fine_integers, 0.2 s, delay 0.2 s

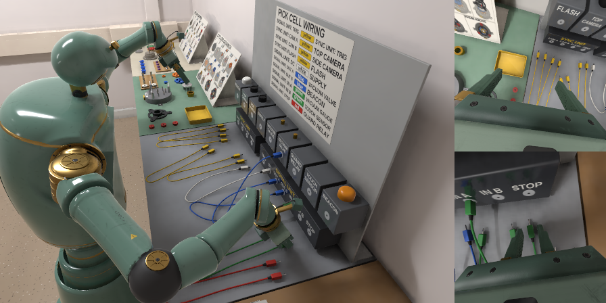R 597 -356 32, 50 6 -87, 12 -99 0, 29. L 454 381 255, 50 0 -87, 0 -100 0, 110. Camera 281 -844 742, 23 78 -58, 96 -29 0
59695,-35605,3238,-30003,-1780,-8036,2871,45430,38132,25513,30335,-54,8096,11000

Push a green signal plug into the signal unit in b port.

59698,-35594,1824,-29996,-1769,-8063,2871,45443,38139,25507,30333,-51,8096,11000
